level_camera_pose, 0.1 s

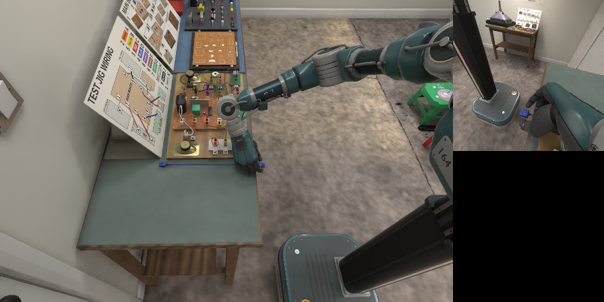R 124 766 481, 49 87 3, 2 2 -100, 14, tips 15 26 124, 15 68 125, 6 43 74, -10 40 66, -21 39 60. Base. Camera 1550, 1 82 57, 100 -1 0
R531691370549587503502502400014t500500500i500500500m500500500r500500500l500500500 B500500500

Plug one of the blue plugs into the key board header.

R530692370550586505503504400014i500499500m500501500l501500499
